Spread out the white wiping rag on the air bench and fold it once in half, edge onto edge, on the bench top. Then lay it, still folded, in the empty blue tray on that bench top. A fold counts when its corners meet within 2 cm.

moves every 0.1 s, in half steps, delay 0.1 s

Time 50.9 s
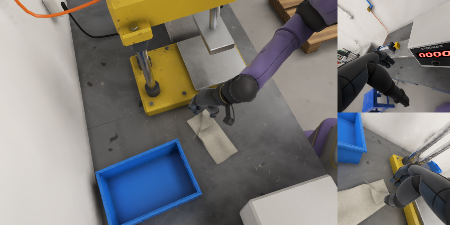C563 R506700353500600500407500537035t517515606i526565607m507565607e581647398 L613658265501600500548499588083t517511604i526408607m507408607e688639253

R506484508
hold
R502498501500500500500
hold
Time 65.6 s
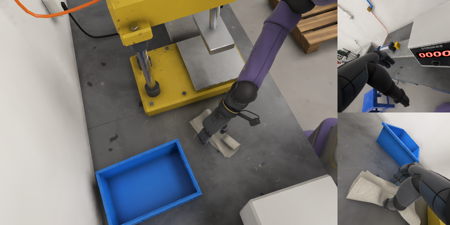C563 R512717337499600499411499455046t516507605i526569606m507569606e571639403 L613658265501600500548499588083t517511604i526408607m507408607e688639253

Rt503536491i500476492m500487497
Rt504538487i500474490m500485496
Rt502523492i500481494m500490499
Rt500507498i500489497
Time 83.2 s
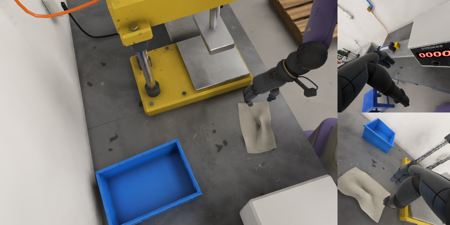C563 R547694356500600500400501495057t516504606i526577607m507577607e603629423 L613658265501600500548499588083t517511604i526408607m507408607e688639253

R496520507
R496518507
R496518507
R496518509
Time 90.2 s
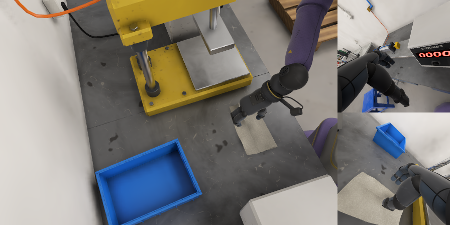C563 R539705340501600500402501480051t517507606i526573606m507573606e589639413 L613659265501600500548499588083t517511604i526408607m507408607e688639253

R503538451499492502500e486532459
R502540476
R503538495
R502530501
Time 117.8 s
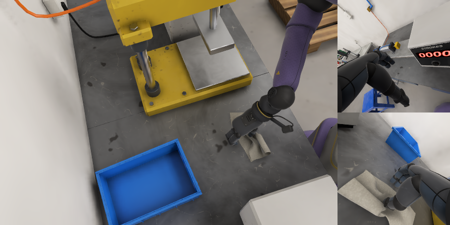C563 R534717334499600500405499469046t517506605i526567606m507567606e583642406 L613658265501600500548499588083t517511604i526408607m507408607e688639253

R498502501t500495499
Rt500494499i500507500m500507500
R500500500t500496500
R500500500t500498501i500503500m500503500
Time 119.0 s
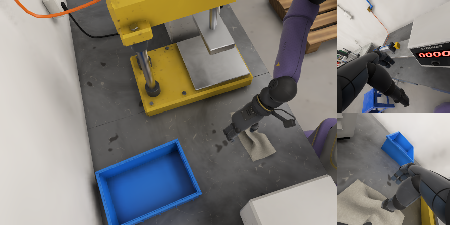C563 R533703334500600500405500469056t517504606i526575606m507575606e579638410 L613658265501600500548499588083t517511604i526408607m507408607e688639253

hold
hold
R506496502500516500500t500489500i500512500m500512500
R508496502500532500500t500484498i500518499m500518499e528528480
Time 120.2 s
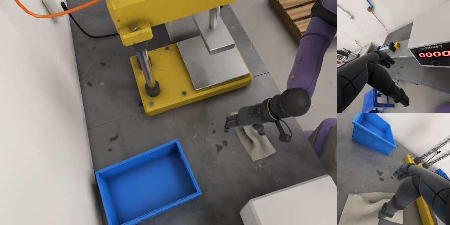C563 R535703335500600500405500530083t517488604i526593606m507593606e594652395 L613658265501600500548499588083t517511604i526408607m507408607e688639253

R508498502499536502500e514520464
R508498502499536502500e516518463
R507496504500538500500
R507496504500538500500
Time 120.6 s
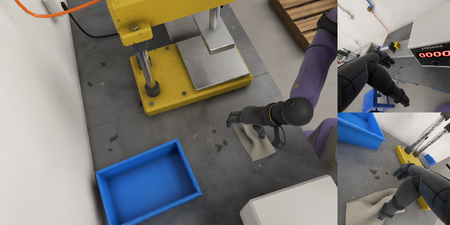C563 R536703336500600500417500556083t517488604i526593606m507593606e598656387 L613658265501600500548499588083t517511604i526408607m507408607e688639253

R507498504500536500500e493510471
R507498504500536500500e483506477
R505498503500536500500
R507498504500538500500
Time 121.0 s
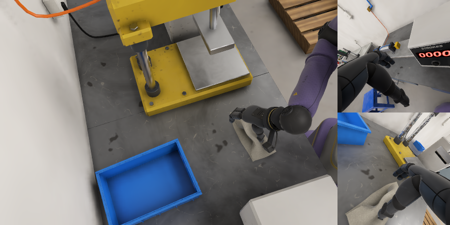C563 R537703337500600500435500576083t517488604i526593606m507593606e597658381 L613658265501600500548499588083t517511604i526408607m507408607e688639253

R507496504500538500500
R507496504500538500500
R508498502499536502500
R507498504501534502500
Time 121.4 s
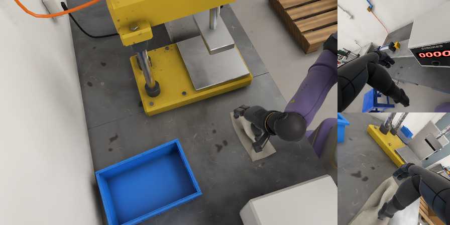C563 R538703337500600500460500592083t517488604i526593606m507593606e599660372 L613658265501600500548499588083t517511604i526408607m507408607e688639253

R505496503502522501500
hold
hold
hold
R499518502500502500500t500492495i500509495m500509495
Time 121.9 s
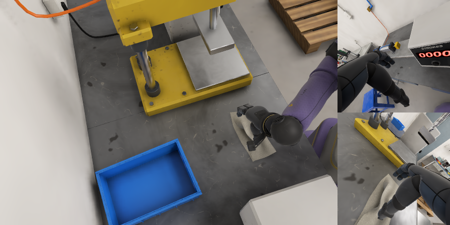C563 R539703337500600501469499595083t517488604i526593606m507593606e599660369 L613658265501600500548499588083t517511604i526408607m507408607e688639253

R499538502500506500500e496500493
R499542502500508500500t500493496
R499540504502508501500
R501534502
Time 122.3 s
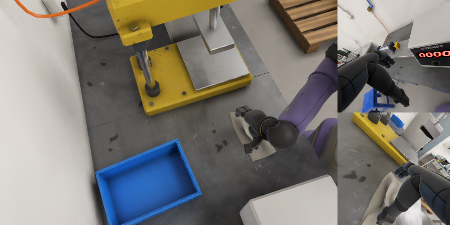C563 R538711338500600501473499596083t517480599i526601601m507601601e599660367 L613658265501600500548499588083t517511604i526408607m507408607e688639253

R502528501
R502524501
R501522502t500498498i500503498m500503498
R501514504t500497498
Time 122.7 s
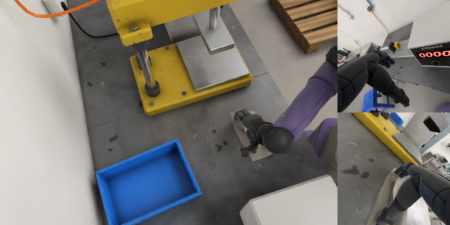C563 R538718338500600502474498597083t517479599i526602601m507602601e599660365 L613658265501600500548499588083t517511604i526408607m507408607e688639253

R500506506t499496497i500505496m500505496
R502508507500500500500t500495496
R502508507t500495495i500506496m500505496
R502508509500500500500t501495494i500504497m500505496
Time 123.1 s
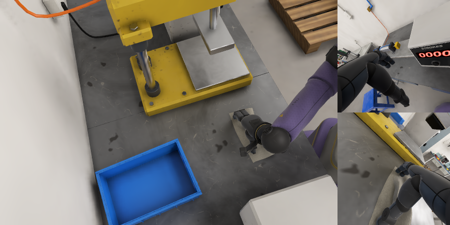C563 R538719339500600501475499597083t516474595i526607597m507607597e599660366 L613658265501600500548499588083t517511604i526408607m507408607e688639253

R502508509t501495493i500507495m500507494
R502508509t501496494i500506495m500506494
R500508508i500504496m500505495
hold
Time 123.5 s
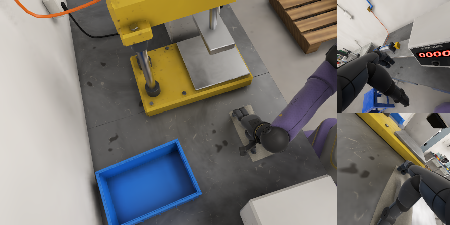C563 R537721340499600501475499597083t516469589i526614591m507614591e599660366 L613658265501600500548499588083t517511604i526408607m507408607e688639253

R502500507502500501500t502498497i500500501m500501499
R503482505i500498502m500499501
R503462503502500501500m500498502
R501450502500500500500t502499499i500498502m500498502
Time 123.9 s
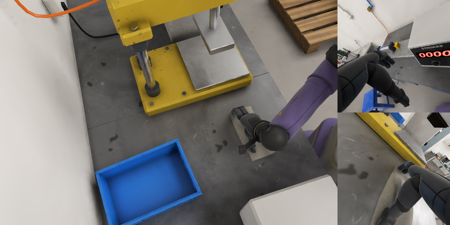C563 R537718341499600501475499597083t516469589i526615590m507615590e599660367 L613659265501600500548499588083t517511604i526408607m507408607e688639253

R503448503t501499500e496498514
R504450501498500499500i500499501m500499501
R502454501
R499470502
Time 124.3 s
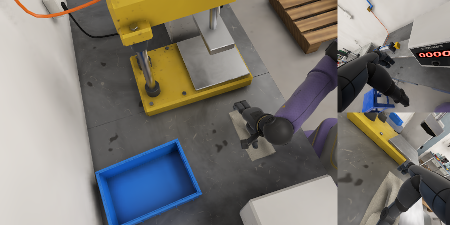C563 R538708341500600499475501597083t517469590i526613592m507613592e599660370 L613658265501600500548499588083t517511604i526408607m507408607e688639253

hold
R502496501
hold
R502498499500498500500t500503503i500494505m500494505
R502498499500486500500t500510508i500488509m500488509
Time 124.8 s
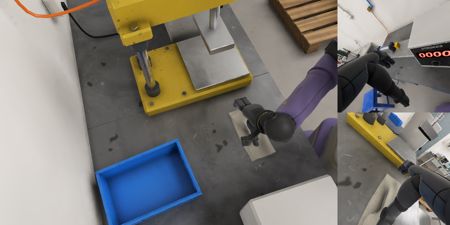C563 R537705341500600500474500597083t517469590i526613592m507613592e599660370 L613658265501600500548499588083t517511604i526408607m507408607e688639253

R502498499500472500500t500511509i500488509m500488509
R504498501499464502500i500488508m500488508
R504498501501464502500t500505504i500488507m500488507
R502498499502466501500t500505502i500488504m500488504
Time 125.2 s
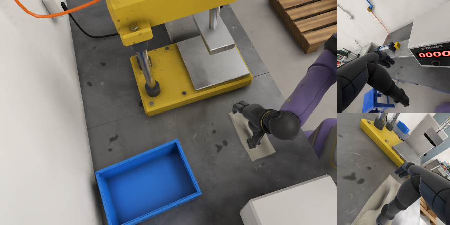C563 R538706340499600500455500589083t517480599i526598603m507598603e600659377 L613658265501600500548499588083t517511604i526408607m507408607e688639253

R502498499500466500500t500505502i500488502m500488502e492490539
R502498499499464502500t500507504i500488501m500488501
R502498499499464502500t500507503i500487500m500487500
R502498499500464500500t499507503i500488500m500488500
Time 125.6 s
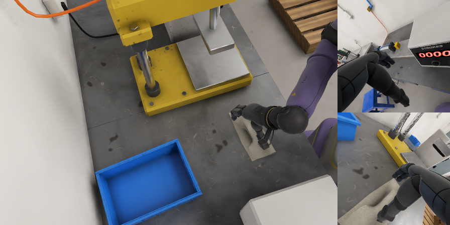C563 R538706340499600500433499574080t517487603i526583607m507583607e598656385 L613658265501600500548499588083t517511604i526408607m507408607e688639253

R504498499500464500500t499511502i500488500m500488500
R504498499499466502500t500514501i500489500m500489500
R502498499499466502500t500514500i500495500m500495500
R502498499500466500500t500511500i500496500m500496500e480480538
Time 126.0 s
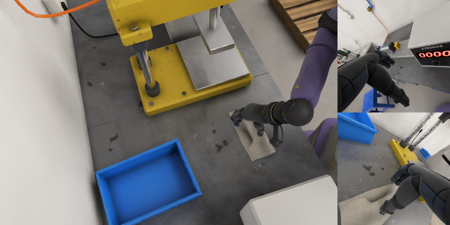C563 R538706339498600500415498553052t517501606i526568607m507568607e597653394 L613658265501600500548499588083t517511604i526408607m507408607e688639253

R502498499502466501500t500512500
R502498499501464502500t500504500i500496499m500497499
R502498499499464502500t501515499i500487497m500493499
R504498499500466500500t500504500i500499500m500499500
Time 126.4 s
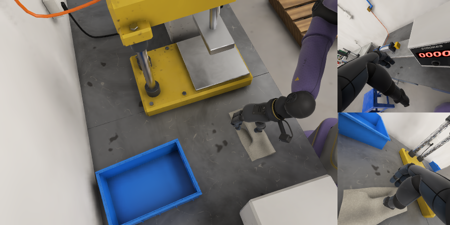C563 R538706339497600500404497529037t517512606i526564606m507564606e593648402 L613658265501600500548499588083t517511604i526408607m507408607e688639253

R502498499500466500500t501514498i500493499m500497500
R502498499499464502500t500498500i500505501m500505501
R502498499499464502500e469468531
R504498501500466500500
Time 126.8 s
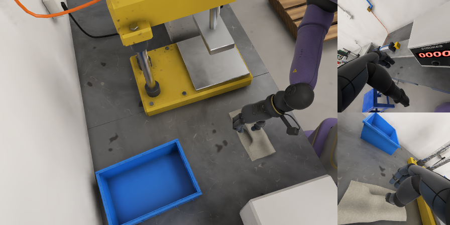C563 R538706338497600499400497502027t517520605i526562606m507562606e587642408 L613658265501600500548499588083t517511604i526408607m507408607e688639253

R502498501500466500500
R502498499499464502500
R502498499501468502500
R502498501500480500500
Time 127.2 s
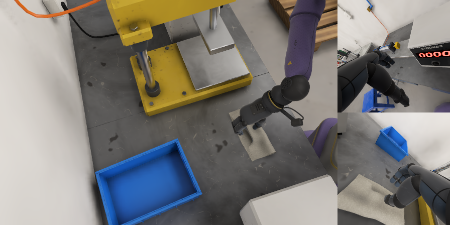C563 R539707338496600499403496476034t517516605i526565607m507565607e581636413 L613658265501600500548499588083t517511604i526408607m507408607e688639253

R502496501
R504496501500500500500
hold
R502500501
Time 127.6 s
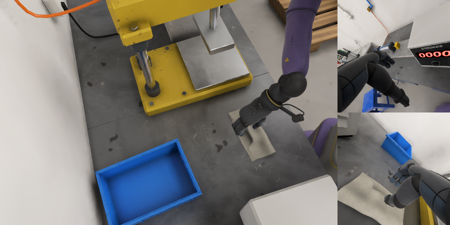C563 R539706338497600499405496470034t517516605i526565607m507565607e580635414 L613658265501600500548499588083t517511604i526408607m507408607e688639253

R504514499
R509526498
R511528499
R506526500501500502500e503512488
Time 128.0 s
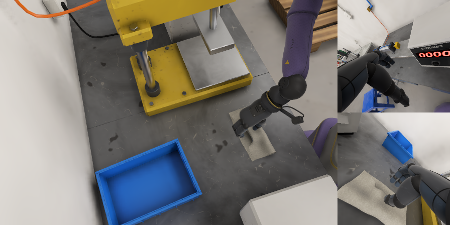C563 R540711338497600499405496470034t517516605i526565607m507565607e583637412 L613658265501600500548499588083t517511604i526408607m507408607e688639253

R504526501
R502522501t500501500i500499500
R506512502t500510498i500493498m500496499
R508502502t500505500i500495500m500495500
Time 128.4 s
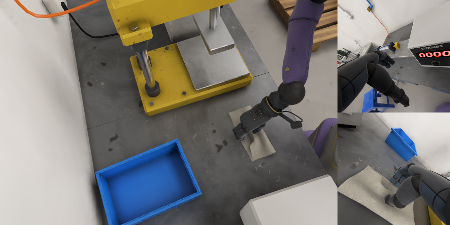C563 R540716338496600499405496471033t517517605i526565607m507565607e583639410 L613658265501600500548499588083t517511604i526408607m507408607e688639253

R510500503499500502500i500495500m500495500
R509500504t500503500i500497500m500499500
R511500505499500504500t502516496i500489496m500494498
R511500505t500501501i500496500m500496500
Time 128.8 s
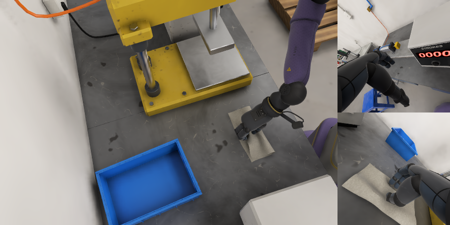C563 R541716338495600499405495470019t517524604i526559606m507559606e585639411 L613658265501600500548499588083t517511604i526408607m507408607e688639253

R508500502t500505499i500494499m500498500
Rt502517493i500486494m500493498
Rt503527487i500479490m500489496
Rt503523488i500481490m500491497
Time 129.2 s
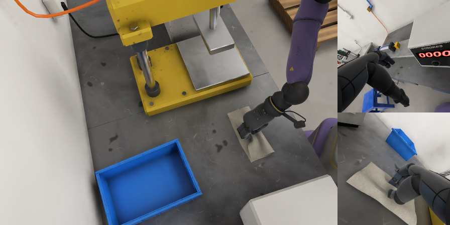C563 R542717338494600499405494471000t518537601i526550604m507550604e586640411 L613658265501600500548499588083t517511604i526408607m507408607e688639253

Rt503523487i500481490m500491497
Rt503523486i500480489
Rt504525485i500479488m500489496
Ri500479488
Rt504526485i500478488
R504496501499500502500m500489495
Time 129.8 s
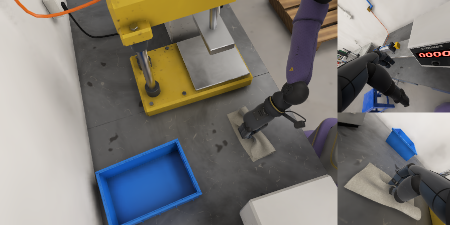C563 R542717338494600499405493471000t518538602i526549605m507549605e586640411 L613658265501600500548499588083t517511604i526408607m507408607e688639253

R506484502497500505500t503524487i500480489m500489496
R510474503496500507500t502521489i500481490m500490496
R511468505497500510500t502518491i500484491m500491496
R510470503497500510500t501515493i500486493m500493497
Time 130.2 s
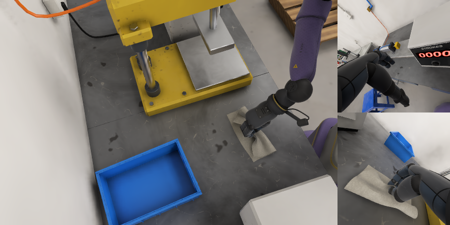C563 R543712339489599497405488471000t518537603i526548606m507548606e589639413 L613658265501600500548499588083t517511604i526408607m507408607e688639253

R506480502t501512496i500489495m500494498
Rt501509497i500490496m500495498
Rt500507498i500492497m500496499
Rt500505499i500493497
